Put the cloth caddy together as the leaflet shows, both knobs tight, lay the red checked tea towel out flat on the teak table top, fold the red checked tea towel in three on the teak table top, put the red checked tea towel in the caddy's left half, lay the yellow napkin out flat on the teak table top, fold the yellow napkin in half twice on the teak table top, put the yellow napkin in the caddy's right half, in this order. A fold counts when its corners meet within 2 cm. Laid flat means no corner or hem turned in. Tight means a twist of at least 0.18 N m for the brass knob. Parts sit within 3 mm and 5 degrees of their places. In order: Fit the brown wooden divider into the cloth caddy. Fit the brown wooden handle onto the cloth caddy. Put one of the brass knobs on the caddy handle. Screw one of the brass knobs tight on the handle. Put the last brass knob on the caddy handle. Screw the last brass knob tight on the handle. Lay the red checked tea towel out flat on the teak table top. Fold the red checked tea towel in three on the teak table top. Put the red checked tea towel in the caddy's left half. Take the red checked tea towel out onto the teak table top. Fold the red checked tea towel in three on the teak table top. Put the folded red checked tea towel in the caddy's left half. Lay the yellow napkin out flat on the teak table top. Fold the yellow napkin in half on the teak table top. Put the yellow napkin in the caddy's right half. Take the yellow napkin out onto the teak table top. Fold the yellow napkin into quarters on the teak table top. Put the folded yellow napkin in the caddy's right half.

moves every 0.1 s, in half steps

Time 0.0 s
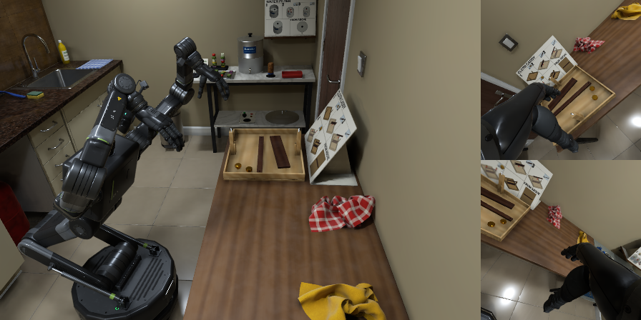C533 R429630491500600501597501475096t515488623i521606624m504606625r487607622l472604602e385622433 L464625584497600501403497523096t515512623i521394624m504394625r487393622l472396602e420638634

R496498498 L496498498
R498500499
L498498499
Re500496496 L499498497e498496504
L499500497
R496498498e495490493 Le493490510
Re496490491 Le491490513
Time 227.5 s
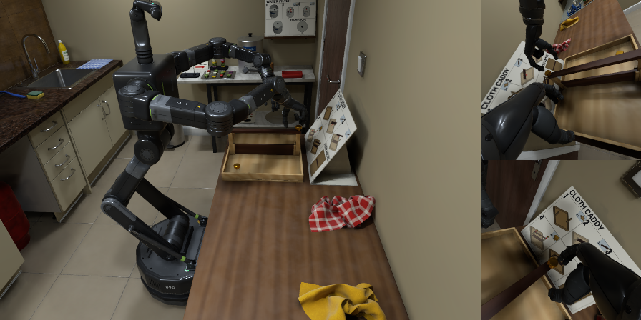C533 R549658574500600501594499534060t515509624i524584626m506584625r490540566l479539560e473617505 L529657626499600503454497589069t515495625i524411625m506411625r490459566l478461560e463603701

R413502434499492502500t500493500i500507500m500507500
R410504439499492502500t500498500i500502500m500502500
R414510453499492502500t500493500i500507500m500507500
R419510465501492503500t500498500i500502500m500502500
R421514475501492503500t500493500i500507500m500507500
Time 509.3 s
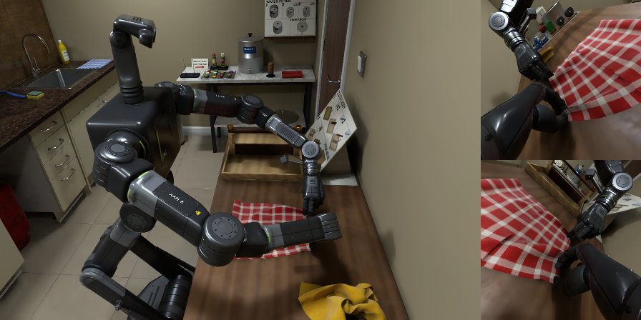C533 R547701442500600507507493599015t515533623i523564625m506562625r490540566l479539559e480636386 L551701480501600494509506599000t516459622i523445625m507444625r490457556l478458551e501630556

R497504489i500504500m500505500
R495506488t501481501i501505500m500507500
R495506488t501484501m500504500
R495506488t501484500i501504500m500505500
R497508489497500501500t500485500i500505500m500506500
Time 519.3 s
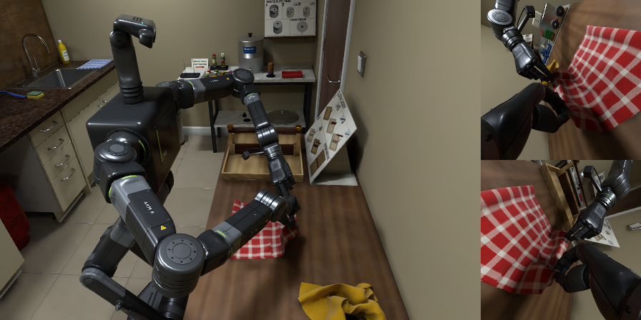C533 R529681445546589503503495600000t516543622i524556625m507555624r490543556l478542551e460626360 L531681482547588492507505600000t516459623i524444625m507446625r490457556l478458551e493613581

R462482500500502478500 L461480505498498478500
R461484502500502478500 L461484506498498478500
R460486504499500477500 L460488504498498478500
R460490504498500478500 L461490502498498478500
R462494503499502481500 L462492503498500478500
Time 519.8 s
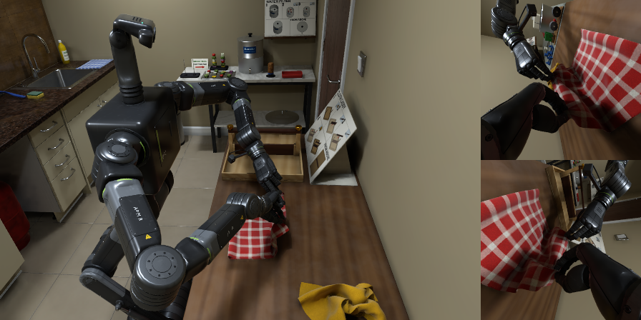C533 R521677446562578502503495600000t516543622i524556625m507555624r490543556l478542551e450628354 L522677483562578492506506600000t516459623i524444625m507446625r490457556l478458551e486624588

R467496503499502484500i498492498 L467494503499500481500
R474496502500502487500 L474496502498498486500
R481496501501500489500 L479498501498498490500
hold
R497498501499500497500t501511496
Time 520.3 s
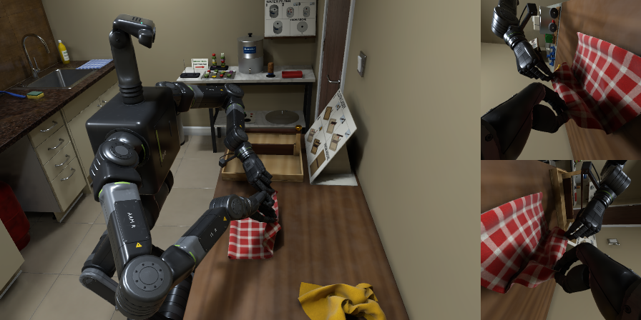C533 R515676446570571502504494600000t516542622i523556625m507555624r490543556l478542551e444632353 L516676483571570491506506600000t516459623i524445625m507446625r490457556l478458551e482630590

Rm499494498
R499500502
Ri499492497
Rm500494497
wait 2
Ri498492497
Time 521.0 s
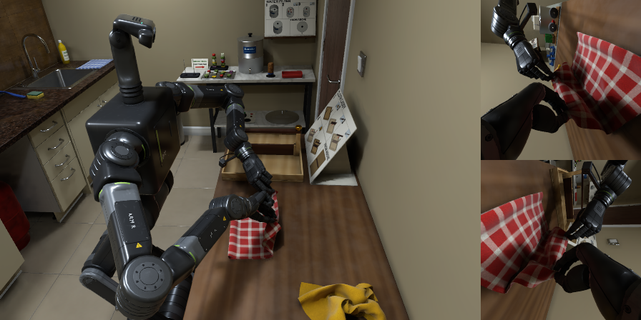C533 R515676446570571501504494600000t516542623i524555625m507554624r490543556l478542551e444633353 L517677483571570491506506600000t516459623i524445625m507446625r490457556l478458551e482630590

R503498499 L502498501 B499500500
R506498501 L506498501 B497500500
R509498500 L510498503 B495499500
R511498501 L512498502 B494499500
R515498501 L513498500 B492498500
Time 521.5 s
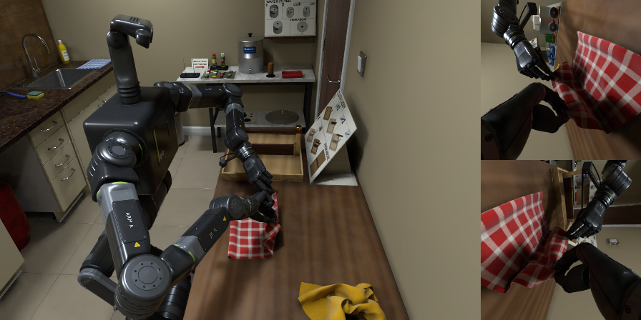C533 R515676446570571501504494600000t516542623i524555625m507554624r490543556l478542551e443632353 L517676483571570492506506600000t516459623i524445625m507446625r490457556l478458551e480629590

R520498501 L518498500 B490498500
R522498500 L521498502 B489498500
R524498501 L524498501 B488498500
R528498503 L528498503 B486498500
R530496502 L530498502 B486498500
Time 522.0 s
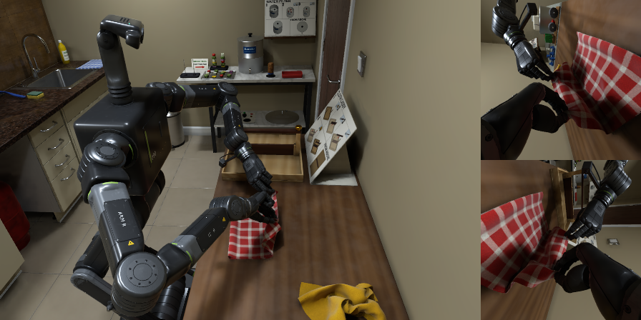C533 R515676446570571501504494600000t516542623i524555625m507554624r490543556l478542551e441632355 L517677483571570491506506600000t516459623i524445625m507446625r490457556l478458551e475628589

R530498502 L529498501e512484495 B485498500
R533498501 L533498501 B485497499
R532498503 L533498501 B484497499
R533496501 L533496501 B484497500
R531498501 L532498503 B484498500
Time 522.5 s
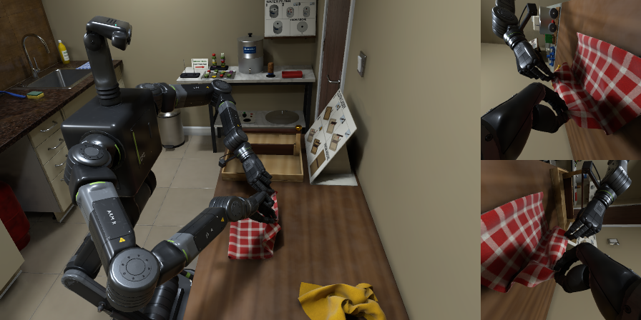C533 R515676446570571501504494600000t516542623i524555625m507554624r490543556l478542551e438631357 L516676483571570491506506600000t516459623i524445625m507446625r490457556l478458551e469624587

R530498502 L532498503 B485498500
R532498503 L532498503 B485497500
R530498502 L530498502 B486497500
R527498500 L527498500 B487498500
R524498501 L524498501 B488498500
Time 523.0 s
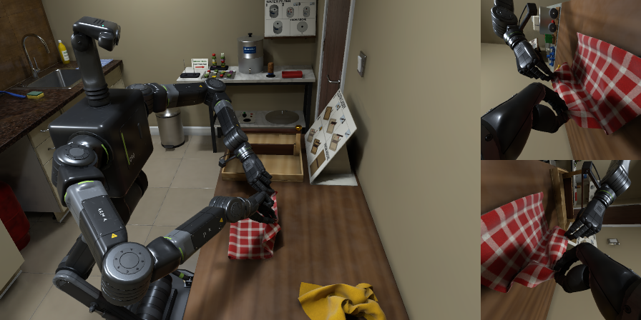C533 R515676446570571501504494600000t516542623i524555625m507554624r490543556l478542551e435630359 L516677483571570491506506600000t516459623i524445625m507446625r490457556l478458551e464621584

R523498503 L523496503 B489498500
R520496501 L520498501 B490499500
R516498499 L515498501 B492499500
R512498502 L511498501 B494499500
R509498500 L509498500 B495499500
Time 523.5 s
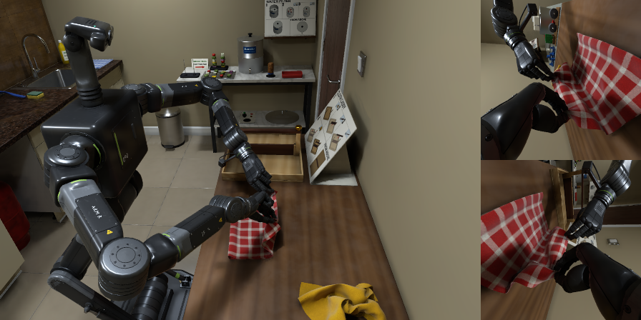C533 R515676446570571501504494600000t516542623i524555625m507554624r490543556l478542551e433629361 L516676483571570491506506600000t516459623i524445625m507446625r490457556l478458551e460620583

R504498500 L507498499
R500498500 L502498501
hold
hold
hold
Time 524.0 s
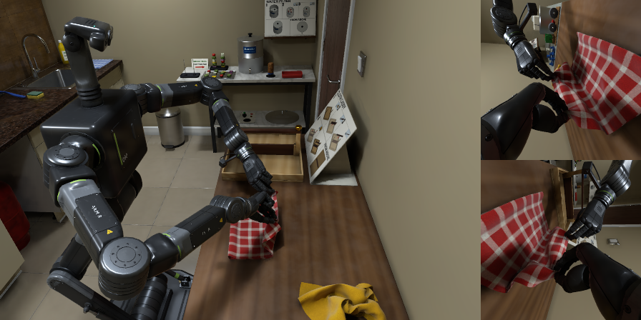C533 R515676446570571501504494600000t516542623i524555625m507554624r490543556l478542551e433628361 L517677483571570491506506600000t516459623i524445625m507446625r490457556l478458551e460619582

hold
R493500501499500497500 L493500501499500497500
R488502501500500496500 L488504501500500496500
R481508501499500493500 L481508501499500493500
R478510500500502491500 L478508502498498490500
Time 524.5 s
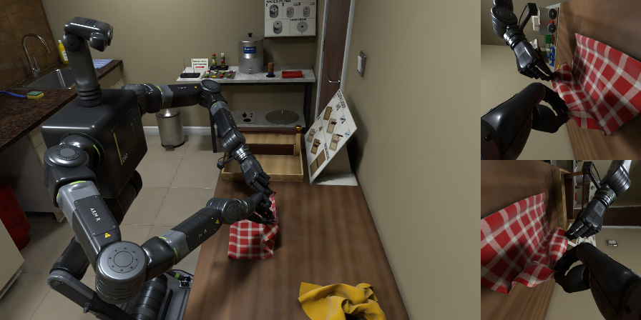C533 R513677446573569501504494600000t516542623i524555625m507554624r490543556l478542551e431630361 L514678483573568491506506600000t516459623i524445625m507446625r490457556l478458551e458622583

R473512500499502488500 L473512504498498487500
R470514500498502486500 L471514503498498486500
R471516503498500486500 L471514503498500486500
R471518503498500486500 L471516503498498486500
R472518501500502487500 L470516502498498486500
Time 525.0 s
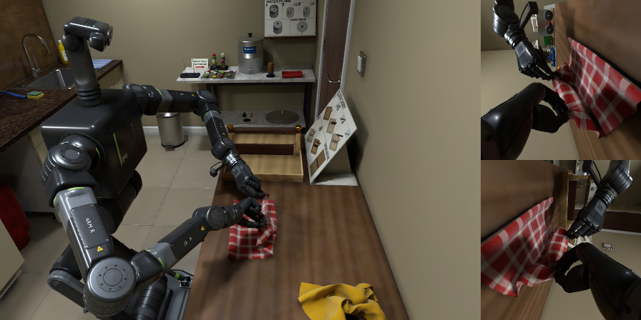C533 R507681446580560500504495600000t516542623i524555625m507554624r490543556l478542551e423640359 L508681484580559491506507600000t516459623i524445625m507446625r490457556l478458551e451634586

R470518502500502487500 L469516504498498486500
R470518500500502487500 L470516505498500486500
R471518503498500486500 L470518505500500487500
R472520501498500487500 L471520503499500488500
R472520501499500488500 L472520501499498488500
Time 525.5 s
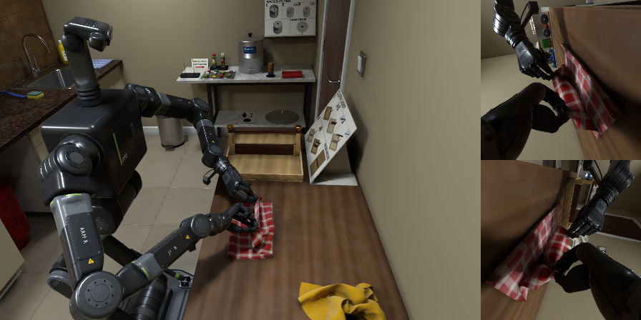C533 R500686446586551499504495600000t516542623i524555625m507554624r490543556l478542551e413650360 L501686485586550491506507600000t516459623i524445625m507445625r490457556l478458551e443644588

R472520501499502488500 L472518501499498488500
R470520500499502488500 L471516503499498488500
R470518502499502488500 L472514501498500487500
R471516503499502488500 L472514501498500487500
R474514502499502488500 L470514500499500488500
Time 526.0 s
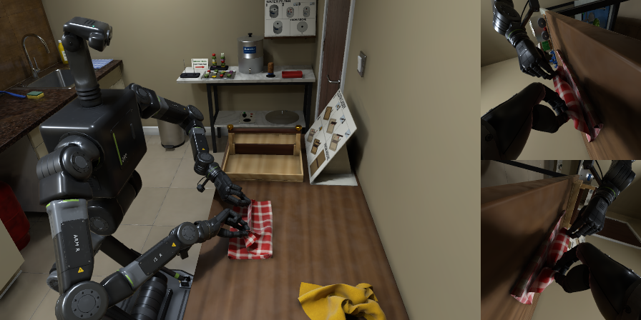C533 R493690447591542498505495600000t516542623i524555625m507554624r490543556l478542551e402659363 L494690485591540491506508600000t516459623i523445625m507445625r490457556l478458551e435653589

R472512501499500488500 L472512501500498491500
R474510502500500491500 L472510501500498491500
R474508502500502491500 L475508500500498491500
R480506503499502493500 L479508501499500493500e481510501
R485506503 L486506502
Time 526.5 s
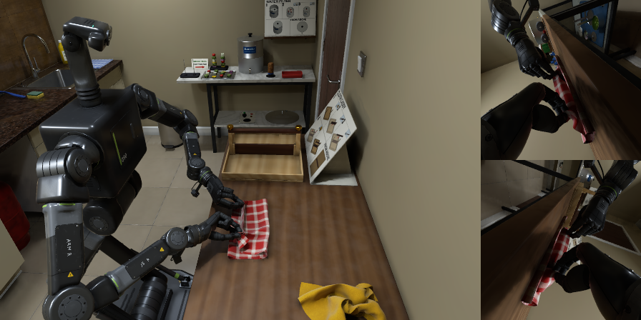C533 R487692447593535497506495600000t516542623i524555625m507554624r490543556l478542551e391665366 L488692485594534492506507600000t516459623i523445625m507445625r490457556l478458551e428658589

R493502501499500497500 L492504503499500497500
hold
hold
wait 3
R502500501 L503500499
R504500500
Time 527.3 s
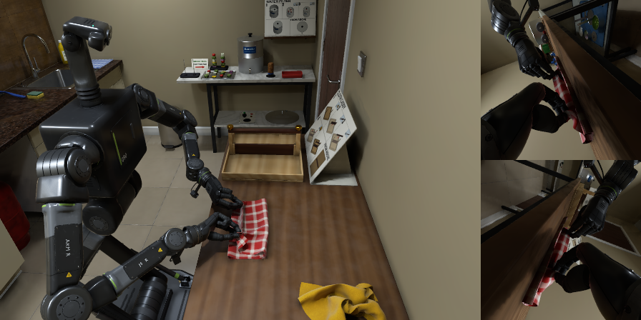C533 R486693448594535497506495600000t516542623i524555625m507554624r490543556l478542551e389666366 L487692485594533492506508600000t516459623i523445625m507445625r490457556l478458551e427658589

L503500499
hold
R500500500
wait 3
R505498498 L504498500
R510496498501500498500 L509496500
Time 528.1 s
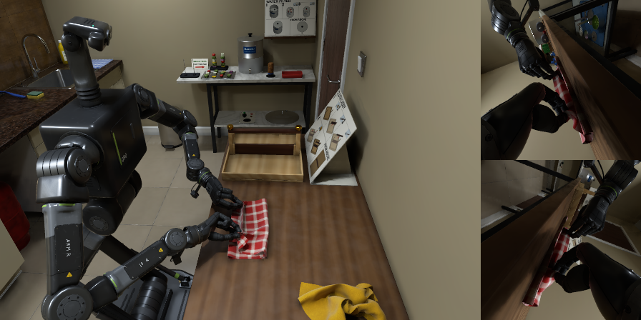C533 R487693447594535497506495600000t516542623i524555625m507554624r490543556l478542551e390666367 L488692485594533492506508600000t516459623i523445625m507445625r490457556l478458551e427658589

R513496498 L511496501499500497500
R513496498501500498500 L511496501
R511496497499500497500 L511496501499500497500
R511498497500500496500 L512496499500498496500
R513498498500500496500 L512498499
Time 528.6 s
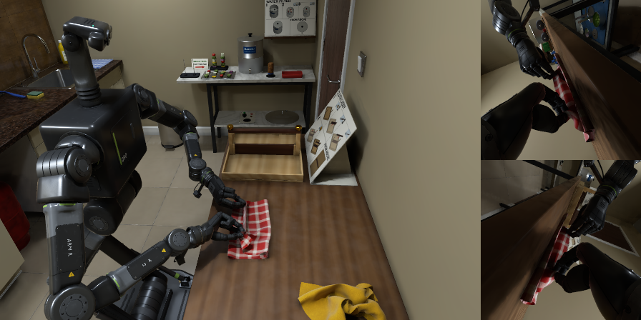C533 R490692447595532497505494600000t516542623i524555625m507554624r490543556l478542551e391666367 L490691486595531492505508600000t516459623i523445625m507445625r490457556l478458551e427658588

R513498498500500496500m499493497 L510498498500500496500
R513496498 L509498500500500496500
R513498498500500496500 L509500500500500496500
R512498499499502493500 L509500500498500495500
R509500500499502493500t501512495 L507500499499500493500
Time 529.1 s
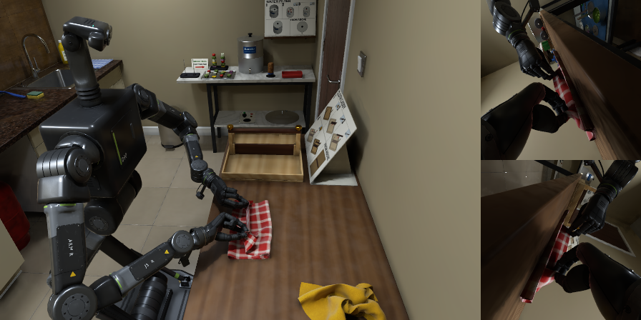C533 R493691447596528497505494600000t516542623i524555625m506554625r490543556l478542551e391668369 L493691485596527492506508600000t516459623i523445625m507445625r490457556l478458551e427660587

R505502498499500493500 L504500500499498493500
R501502498499500493500 L500500500499498493500
R498502499500500491500 L497502501500500491500
R495506502500500491500 L495506502498500490500
R493508501500502491500 L495508502498500490500
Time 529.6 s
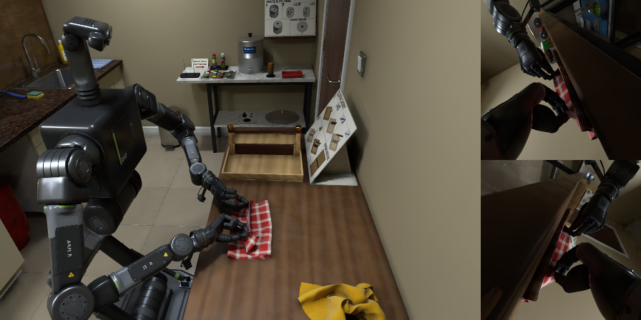C533 R493692447598522497505494600000t516542623i524555625m506554625r490543556l478542551e387672373 L493692485598520493506508600000t516459623i523445625m507445625r490457556l478458551e423663586

R491510500499502493500 L493508501499498493500
R491508500499500493500 L493508501500498496500
R491508500 L494508499500500496500
R491508500500502496500 L493508501500500496500
R493508501500502496500 L493506501500500496500
